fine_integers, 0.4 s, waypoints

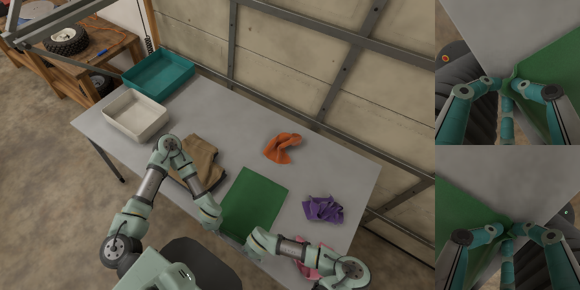R 359 -102 836, 7 1 -100, -99 -9 -7, 17, tips 0 -15 147, 14 9 147, -16 9 147. L 340 104 836, 7 1 -100, 99 8 7, 17, tips 0 15 147, 14 -8 147, -16 -10 147. Base. Camera 97 -106 1959, 45 33 -83, 59 -81 0
35911,-10210,83582,-22765,20859,-675,1748,0,-1550,14678,1411,865,14655,-1584,890,14682,34018,10411,83569,21011,22696,868,1729,0,1467,14663,1412,-835,14666,-1620,-965,14656,0,0,0

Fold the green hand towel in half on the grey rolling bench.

35832,-10259,83346,-22850,20948,-525,47,0,-1431,14704,734,461,14688,-883,488,14733,33955,10464,83365,21077,22803,680,0,0,1237,14661,789,-396,14621,-937,-560,14618,-19,14,-4
